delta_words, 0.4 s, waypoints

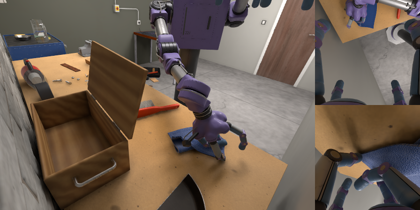R 267 458 410, 52 85 -9, 19 -1 98, 39, tips 0 -30 179, -23 0 138, 0 29 179, -72 0 179. L 289 -22 528, 0 100 0, -92 0 39, 195, tips 0 110 179, 110 0 179, 0 -110 179, -110 0 179. Camera 478, 3 54 84, 100 -5 0

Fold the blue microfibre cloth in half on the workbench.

R down 4 tipaway 0 close 16t500510501i500500500m501493500r500500500 L right 0
